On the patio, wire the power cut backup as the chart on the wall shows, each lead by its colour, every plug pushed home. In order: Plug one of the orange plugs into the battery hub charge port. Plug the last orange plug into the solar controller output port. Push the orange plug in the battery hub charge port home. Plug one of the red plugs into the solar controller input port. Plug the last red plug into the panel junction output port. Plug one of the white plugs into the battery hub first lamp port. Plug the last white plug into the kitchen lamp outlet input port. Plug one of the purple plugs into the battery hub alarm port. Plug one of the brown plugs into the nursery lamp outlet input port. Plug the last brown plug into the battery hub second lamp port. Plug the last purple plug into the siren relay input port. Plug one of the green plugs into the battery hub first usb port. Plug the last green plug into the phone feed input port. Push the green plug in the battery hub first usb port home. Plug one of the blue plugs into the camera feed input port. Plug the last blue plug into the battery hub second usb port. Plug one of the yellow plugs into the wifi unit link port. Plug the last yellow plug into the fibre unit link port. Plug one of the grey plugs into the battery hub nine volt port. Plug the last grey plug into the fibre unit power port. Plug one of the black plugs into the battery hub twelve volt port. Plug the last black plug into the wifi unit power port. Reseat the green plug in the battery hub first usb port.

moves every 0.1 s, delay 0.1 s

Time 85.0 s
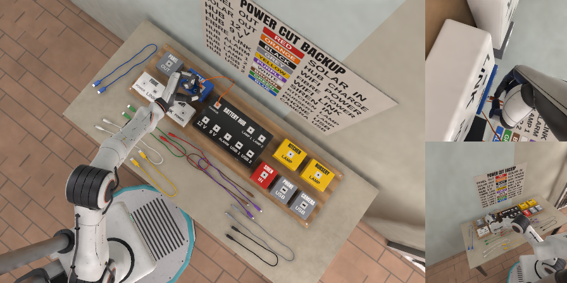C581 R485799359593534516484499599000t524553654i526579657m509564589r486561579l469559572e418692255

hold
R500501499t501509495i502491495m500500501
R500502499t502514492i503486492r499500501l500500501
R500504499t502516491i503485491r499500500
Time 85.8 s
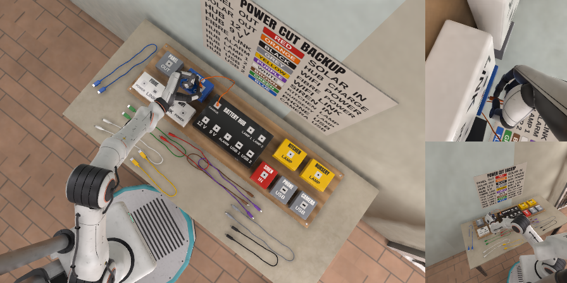C581 R485800360593534516484499599000t523554654i529579658m509564589r485561580l469559572e418693255

hold
R500505497
hold
hold
hold
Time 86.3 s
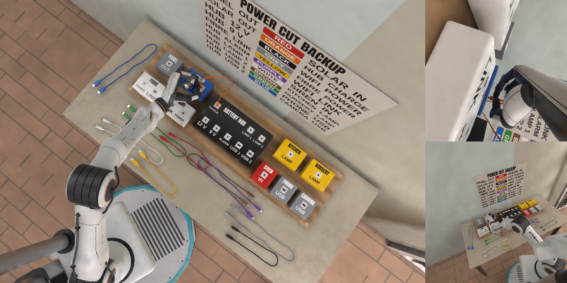C581 R485800360593534516484499599000t523554654i529579658m509564589r485561580l469559572e418693255

hold
Rt504516491
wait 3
R501505497
Rt505516492i500483490
hold
R501505497
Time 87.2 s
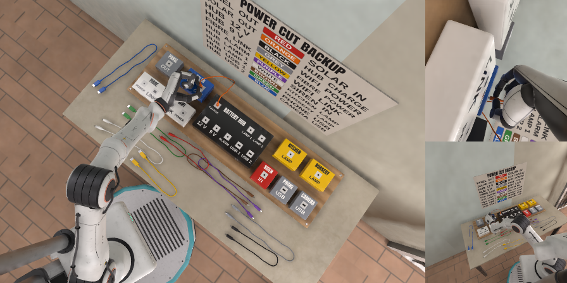C581 R485800360593534516484499599000t523554654i530579658m509564589r485561580l469559572e418693255

R501505496
hold
R501505496
R502505496
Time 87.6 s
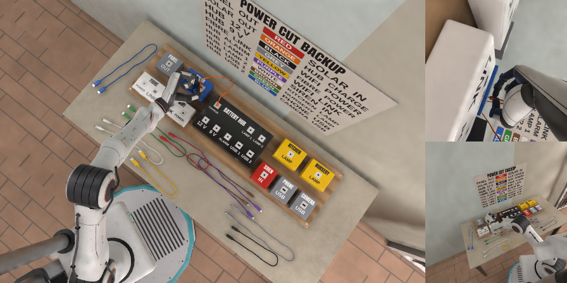C581 R485800360593534516484499599000t524554654i532579658m509564589r485561580l469559572e418693255

hold
R502505495t506516491
hold
hold
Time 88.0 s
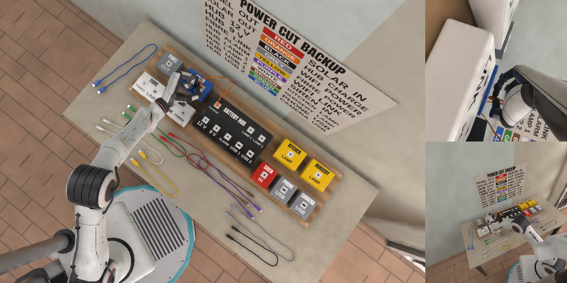C581 R485800360593534516483499599000t524554654i532579658m509564589r485561580l469559572e418693255

hold
hold
Ri498482489
hold
hold
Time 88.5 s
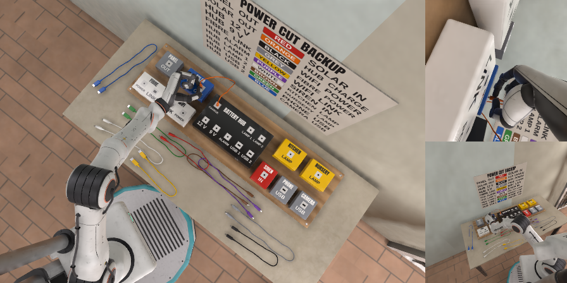C581 R485800359593534516483499599000t524554654i530579658m509564589r485561580l469559572e418693255

R501501498t506517491i503484491
hold
hold
hold
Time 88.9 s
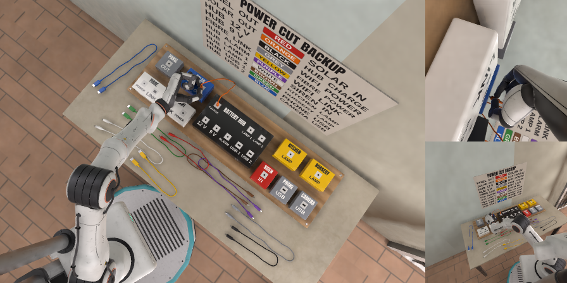C581 R485800359593534516484499599000t526553655i526578657m509564589r485561580l469559572e418693255

hold
R500504499
R500507499
R499509498
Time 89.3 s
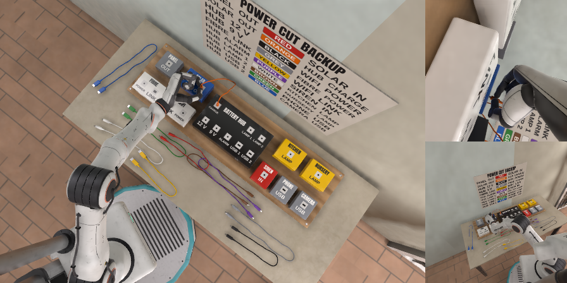C581 R485801359593534516484499599000t526553655i526578657m509564589r485561580l469559572e418693255

R499510498
R499510498
R499509498
R499508498
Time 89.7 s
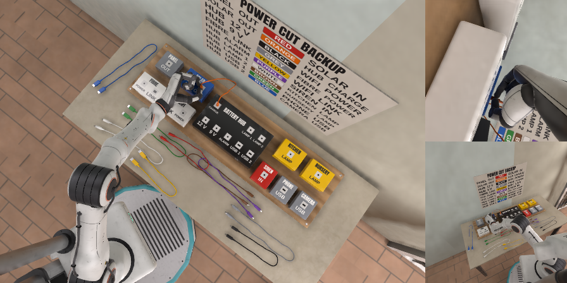C581 R485802359593534516484499599000t526553655i526578657m509564589r485561580l469559572e419694256

R499510497
R499510497
R499511497
hold
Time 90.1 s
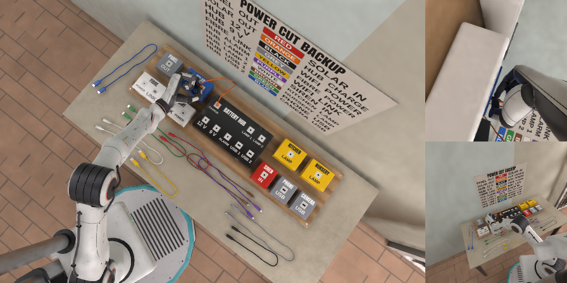C581 R485802359593534516484499599000t525553655i526578657m509564589r485561580l469559572e419695256

R499511497
hold
R499511497
hold
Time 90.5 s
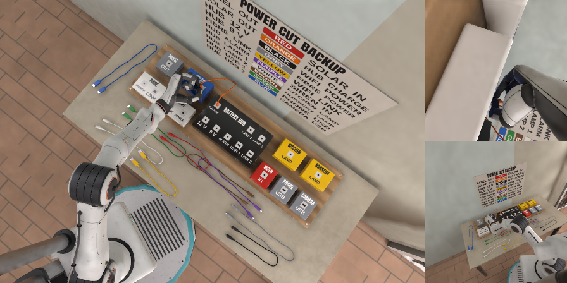C581 R485803359593534516484499599000t525553655i526579658m509564589r485561580l469559572e419695256

R499511497
R498511497
hold
R499511497t502516491i504483489
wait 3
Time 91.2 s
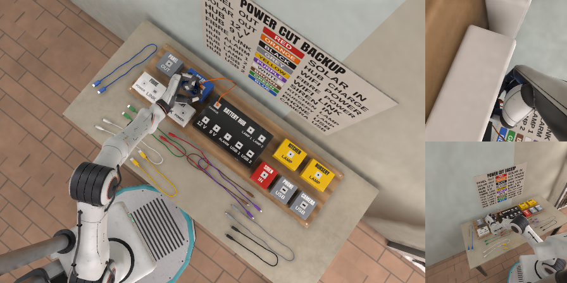C581 R485804359593534516484498599000t523553655i526579658m509564589r485561580l469559572e419696257

R499507497
R499503497
R499499497
R499495497
R499493498
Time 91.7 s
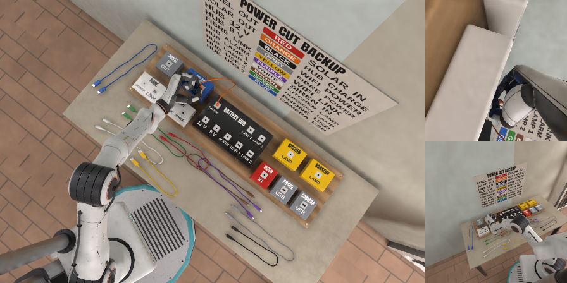C581 R485803359592535516484499599000t524553655i526579658m509564589r485561580l469559572e419695256

R500492498
R500496498
R499499499
hold
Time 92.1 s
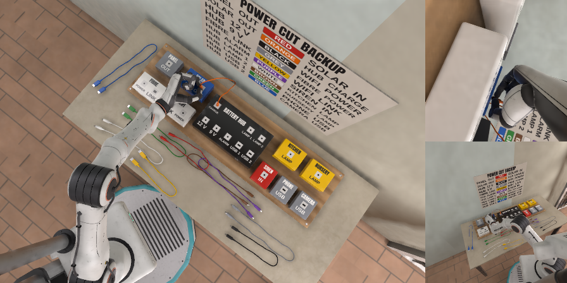C581 R485802359593534516484499599000t525554655i526579658m509564589r485561580l469559572e418694256

hold
hold
hold
R500499498
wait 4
R500500499
hold
